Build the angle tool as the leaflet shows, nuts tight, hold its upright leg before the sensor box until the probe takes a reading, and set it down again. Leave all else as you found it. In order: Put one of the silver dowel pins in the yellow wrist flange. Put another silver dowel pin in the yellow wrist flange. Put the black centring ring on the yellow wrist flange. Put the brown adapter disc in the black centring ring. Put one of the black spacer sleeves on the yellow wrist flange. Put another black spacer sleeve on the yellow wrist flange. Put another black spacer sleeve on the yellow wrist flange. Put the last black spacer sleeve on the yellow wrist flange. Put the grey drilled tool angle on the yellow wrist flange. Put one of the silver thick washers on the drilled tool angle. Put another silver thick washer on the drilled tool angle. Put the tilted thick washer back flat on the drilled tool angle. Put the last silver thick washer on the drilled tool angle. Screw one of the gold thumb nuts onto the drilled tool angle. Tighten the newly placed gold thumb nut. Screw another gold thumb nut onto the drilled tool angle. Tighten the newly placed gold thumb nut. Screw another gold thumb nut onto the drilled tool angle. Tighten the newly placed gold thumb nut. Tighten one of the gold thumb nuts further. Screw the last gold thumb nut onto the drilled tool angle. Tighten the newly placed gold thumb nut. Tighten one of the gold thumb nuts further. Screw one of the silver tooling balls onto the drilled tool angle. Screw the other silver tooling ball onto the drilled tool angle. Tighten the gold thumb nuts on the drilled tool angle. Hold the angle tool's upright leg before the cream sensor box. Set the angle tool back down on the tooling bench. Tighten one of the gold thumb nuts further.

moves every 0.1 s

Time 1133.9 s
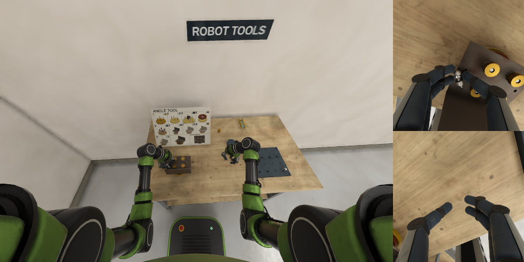C551 R553703349500600500592500461023t500480646i512520647m488520647e556658257 L450705341500600501592500538013t500515646i512485647m488485647e443659249 E500552

hold
hold
hold
hold
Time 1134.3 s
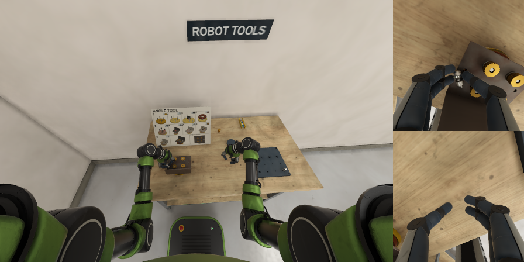C551 R553703349500600500592500461023t500480646i512520647m488520647e556658257 L450705341500600501592500538013t500515646i512485647m488485647e443659249 E500552

L499500499498500498500
L499500500495500495500
L498501501490500491500
L498501501487500487500
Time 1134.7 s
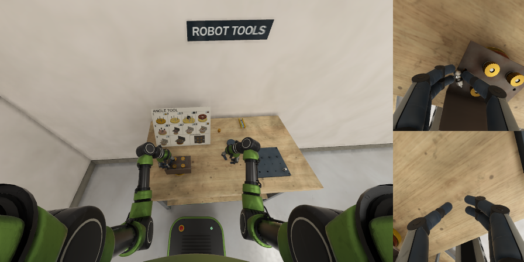C551 R553703349500600500592500461023t500480646i512520647m488520647e556658257 L450705342504600497592498538013t500515646i512485647m488485647e442658251 E500552

L497502501484500485500
L497502501483500484500
L497502501486500486500
L498502500489500490500
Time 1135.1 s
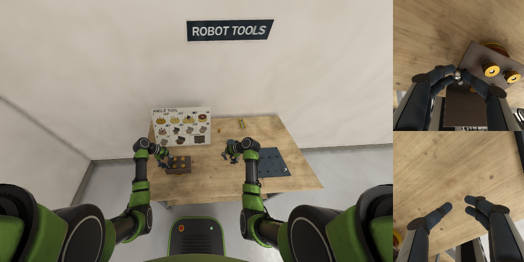C551 R553703349500600500592500461023t500480646i512520647m488520647e556658257 L450706342521596480591489539013t500516646i512485647m488485647e440657261 E500552

L499501500494500494500
hold
hold
hold
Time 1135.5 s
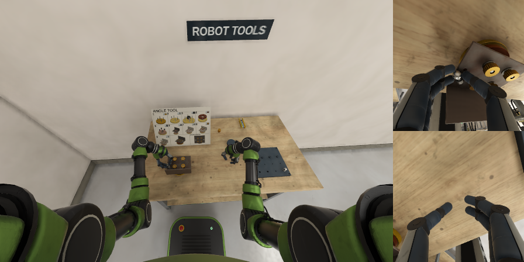C551 R553703349500600500592500461023t500480646i512520647m488520647e556658257 L450706342526593475591486540013t500516646i512485647m488485647e439656264 E500552

hold
hold
hold
hold
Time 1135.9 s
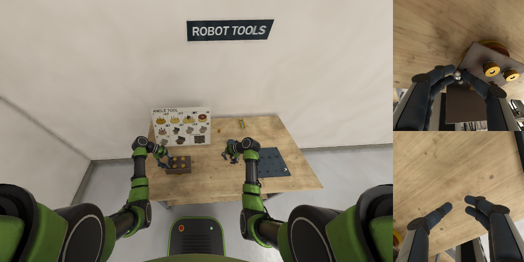C551 R553703349500600500592500461023t500480646i512520647m488520647e556658257 L450706342526593475591486540013t500516646i512485647m488485647e439656264 E500552

hold
hold
hold
hold
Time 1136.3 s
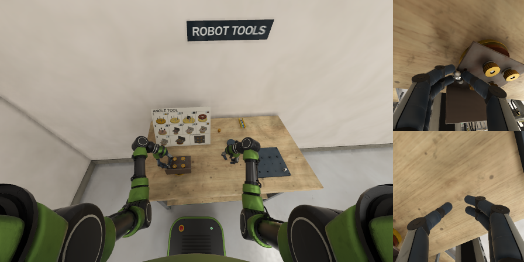C551 R553703349500600500592500461023t500480646i512520647m488520647e556658257 L450706342526593475591486540013t500516646i512485647m488485647e439656264 E500552

hold
hold
hold
hold
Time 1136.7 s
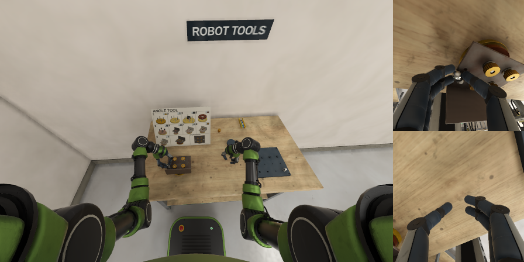C551 R553703349500600500592500461023t500480646i512520647m488520647e556658257 L450706342526593475591486540013t500516646i512485647m488485647e439656264 E500552

hold
hold
hold
hold
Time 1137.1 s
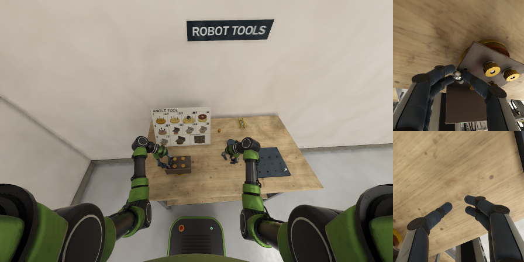C551 R553703349500600500592500461023t500480646i512520647m488520647e556658257 L450706342526593475591486540013t500516646i512485647m488485647e439656264 E500552

hold
hold
hold
hold
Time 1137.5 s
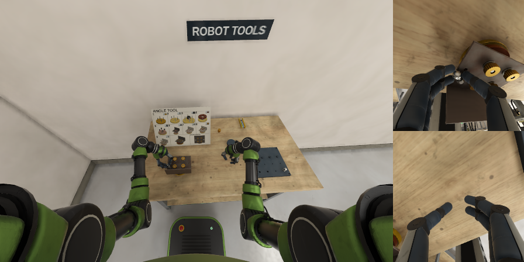C551 R553703349500600500592500461023t500480646i512520647m488520647e556658257 L450706342526593475591486540013t500516646i512485647m488485647e439656264 E500552

hold
hold
hold
hold
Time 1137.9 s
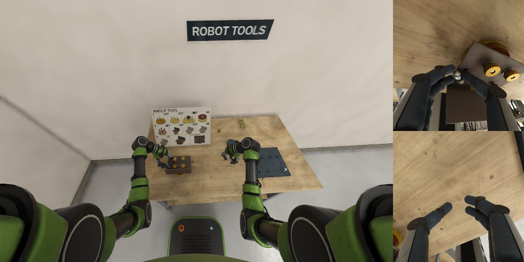C551 R553703349500600500592500461023t500480646i512520647m488520647e556658257 L450706342526593475591486540013t500516646i512485647m488485647e439656264 E500552

hold
hold
hold
hold
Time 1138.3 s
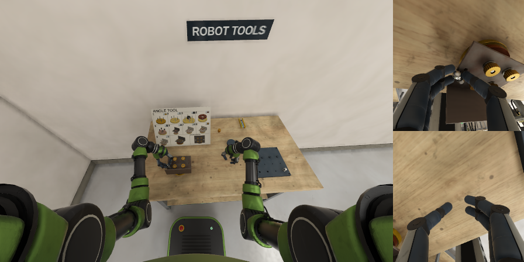C551 R553703349500600500592500461023t500480646i512520647m488520647e556658257 L450706342526593475591486540013t500516646i512485647m488485647e439656264 E500552

L500501498499500499500
L500502498497500497500
L499503498493500493500
L499504499488500489500
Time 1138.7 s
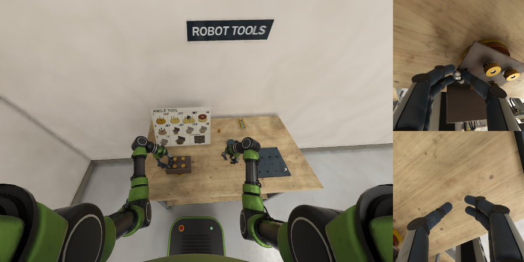C551 R553703349500600500592500461023t500480646i512520647m488520647e556658257 L450706342528592472590484540013t500516646i512485647m488485647e438656266 E500552

L499504499485500485500
L499505500484500484500
L499504500486500487500
L499503499490500491500
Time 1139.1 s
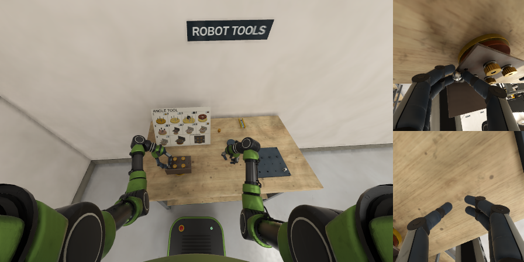C551 R553703349500600500592500461023t500480646i512520647m488520647e556658257 L450706342543580459587476544013t500516646i512485647m488485647e434653275 E500552

L499502499494500495500
hold
hold
hold
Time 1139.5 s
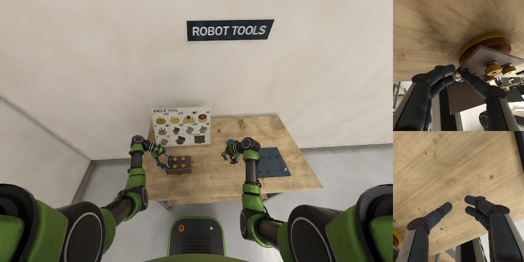C551 R553703349500600500592500461023t500480646i512520647m488520647e556658257 L450707341547576454586474545013t500516646i512485647m488485647e433651278 E500552

hold
hold
hold
hold
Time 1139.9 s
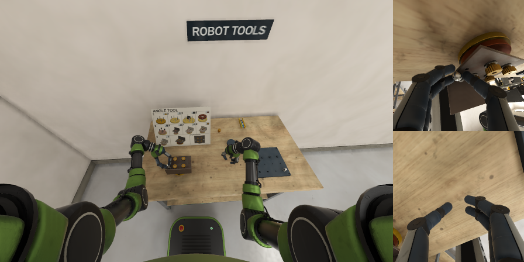C551 R553703349500600500592500461023t500480646i512520647m488520647e556658257 L449707341547576454586475545013t500516646i512485647m488485647e433651278 E500552

hold
hold
hold
Lt500494500i500505500m500505500
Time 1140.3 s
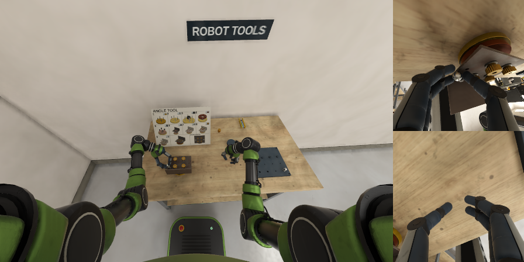C551 R553703349500600500592500461023t500480646i512520647m488520647e556658257 L449707341546576454586475545013t500516646i512485647m488485647e433651278 E500552

Lt500493500
Lt500493499
Li500502499
Lt500499499m500502499
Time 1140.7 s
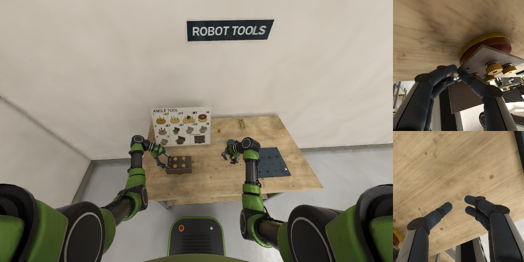C551 R553703349500600500592500461023t500480646i512520647m488520647e556658257 L449706342546576454586474545004t500510645i512489647m488488647e433651278 E500552

Li500502499m500503499
Lt500501501
Lt500501501
hold
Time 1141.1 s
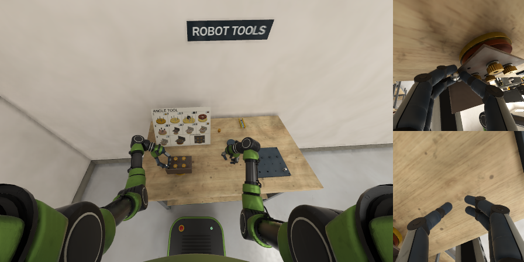C551 R553703349500600500592500461023t500480646i512520647m488520647e556658257 L449706342546576454586475545004t500511646i512489647m488490647e433651278 E500552

hold
Li500501500
Lt500499500m500501500
hold
